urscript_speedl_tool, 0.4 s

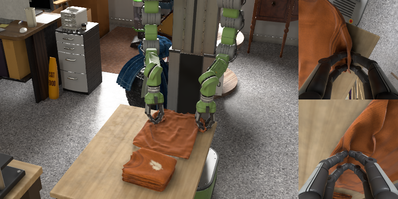R 37 998 1504, 5 97 -24, 98 0 19, 0, tips 18 -7 148, 18 7 148, -18 5 147, -18 -4 147. L 281 1008 1472, 0 100 -1, 100 0 1, 0, tips 18 8 148, 18 -8 146, -18 -7 146, -18 8 148. Base. Camera 1024, 0 50 86, 100 -1 0

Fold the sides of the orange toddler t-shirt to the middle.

speedl(in_tool([-0.005, 0.002, -0.006, 0.00, 0.00, 0.00]), a=5) # right
rq_move(255) # right
set_thumb([0.000, 0.000, 0.000]) # right
set_index([0.000, 0.000, 0.000]) # right
set_middle([0.000, 0.000, 0.000]) # right
set_ring([0.000, 0.000, 0.000]) # right
speedl(in_tool([0.000, 0.000, 0.000, 0.00, 0.00, 0.00]), a=5) # left
rq_move(255) # left
set_thumb([0.000, 0.000, 0.000]) # left
set_index([0.000, 0.000, 0.000]) # left
set_middle([0.000, 0.000, 0.000]) # left
set_ring([0.000, 0.000, 0.000]) # left
set_base([0.000, 0.000, 0.000])
